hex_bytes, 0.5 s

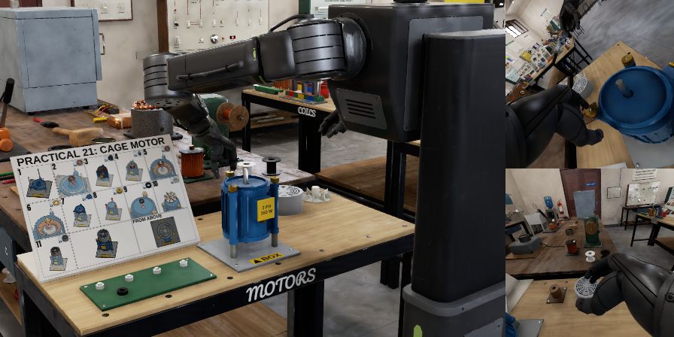R 201 390 1751, -68 71 -19, -27 0 96, 35, tips 13 15 104, 20 63 105, 5 63 105, -8 34 56, -18 33 50. L -75 461 1601, 0 100 0, -68 0 -73, 24, tips 12 -16 104, 11 -69 106, 6 -36 62, -8 -34 56, -18 -33 50. Base. Camera 1412, 0 27 96, 100 1 0

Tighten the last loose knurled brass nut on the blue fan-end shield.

8047FE80280080080091280080080080080080080080080080080080080080080081172C817800800800F0F80E74F7DF8098567E48008097E18018017DA8047FD7EC800800800
